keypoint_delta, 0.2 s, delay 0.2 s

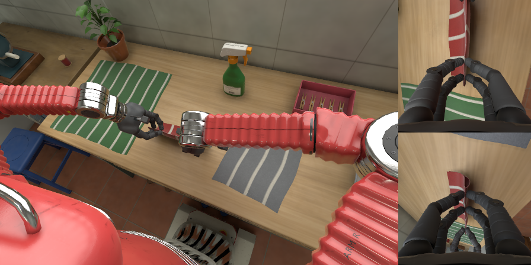R -114 615 292, -18 92 33, -35 26 -90, 0, tips 18 -6 148, 18 9 148, -18 9 148, -18 -7 148. L -253 615 347, 36 93 12, -35 25 -90, 0, tips 19 7 149, 18 -9 149, -18 -7 148, -18 9 148. Camera 687, -14 88 46, 99 16 0

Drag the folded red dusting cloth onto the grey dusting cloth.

R535440538495505486494502486t500510496i500486494m500486494r500513494 L537439540494501487492505479t500490495i500515494m500514494r500486494
